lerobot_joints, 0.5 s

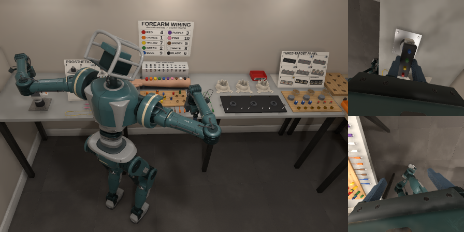R joints 106 91 -99 136 -85 95 -90, 290 -343 1023, 0 0 -100, -71 -70 0, 110. L joints 93 130 -92 79 -92 90 -109, 37 725 984, 0 0 -100, 85 53 0, 30. Torso joints 428. Base. Camera -764 -706 2120, 65 29 -71, 47 -88 6
{"right_j1.pos": 105.9, "right_j2.pos": 91.2, "right_j3.pos": -99.2, "right_j4.pos": 135.7, "right_j5.pos": -85.4, "right_j6.pos": 95.0, "right_j7.pos": -89.8, "right_grip.pos": 100, "left_j1.pos": 92.6, "left_j2.pos": 130.3, "left_j3.pos": -91.8, "left_j4.pos": 78.9, "left_j5.pos": -91.6, "left_j6.pos": 90.0, "left_j7.pos": -109.1, "left_grip.pos": 27, "t1.pos": 427.6, "forward.pos": 0.0, "left.pos": 0.0, "turn_left.pos": 0.0}

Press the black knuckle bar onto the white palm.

{"right_j1.pos": 105.9, "right_j2.pos": 91.2, "right_j3.pos": -99.2, "right_j4.pos": 135.7, "right_j5.pos": -85.4, "right_j6.pos": 95.0, "right_j7.pos": -89.8, "right_grip.pos": 100, "left_j1.pos": 93.2, "left_j2.pos": 130.4, "left_j3.pos": -93.8, "left_j4.pos": 78.9, "left_j5.pos": -91.6, "left_j6.pos": 88.3, "left_j7.pos": -109.1, "left_grip.pos": 0, "t1.pos": 427.6, "forward.pos": 0.1, "left.pos": -0.1, "turn_left.pos": 0.0}
